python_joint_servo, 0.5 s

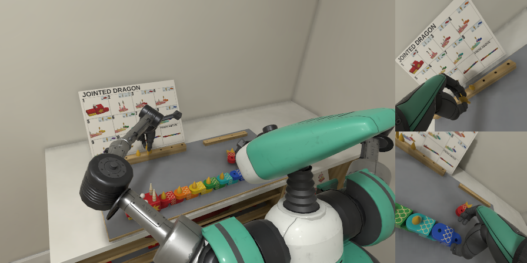R joints 147 57 -116 132 70 -74 86, 512 -147 67, -1 2 -100, 99 -12 -1, 53, tips 15 12 124, 24 80 125, 6 80 125, -10 40 60, -22 40 54. L joints 141 38 -116 84 86 -59 49, 710 180 112, 1 0 -100, -100 -1 -1, 9, tips 15 -35 124, 23 -59 125, 6 -59 125, -10 -42 56, -22 -42 51. Torso joints 82. Base. Camera -130 419 726, 75 -41 -53, -45 -89 6
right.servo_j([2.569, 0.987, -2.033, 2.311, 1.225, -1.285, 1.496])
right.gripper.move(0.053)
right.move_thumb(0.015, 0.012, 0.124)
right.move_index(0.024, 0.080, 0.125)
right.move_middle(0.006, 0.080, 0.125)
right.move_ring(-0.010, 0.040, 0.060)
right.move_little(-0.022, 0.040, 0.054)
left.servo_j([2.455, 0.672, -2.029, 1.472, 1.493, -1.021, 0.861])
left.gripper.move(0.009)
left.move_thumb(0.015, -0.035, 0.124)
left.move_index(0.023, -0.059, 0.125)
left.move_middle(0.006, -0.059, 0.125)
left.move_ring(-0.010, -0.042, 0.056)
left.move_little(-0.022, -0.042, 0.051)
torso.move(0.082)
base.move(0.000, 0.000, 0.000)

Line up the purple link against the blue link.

right.servo_j([2.548, 0.993, -2.095, 2.051, 1.218, -1.498, 1.747])
right.gripper.move(0.054)
right.move_index(0.024, 0.081, 0.125)
right.move_middle(0.006, 0.081, 0.125)
right.move_ring(-0.010, 0.040, 0.065)
right.move_little(-0.021, 0.039, 0.058)
left.servo_j([2.513, 0.546, -2.009, 1.698, 1.426, -1.109, 1.215])
left.gripper.move(0.000)
left.move_thumb(0.015, -0.049, 0.119)
left.move_index(0.022, -0.051, 0.122)
left.move_middle(0.006, -0.051, 0.122)
left.move_ring(-0.011, -0.042, 0.056)
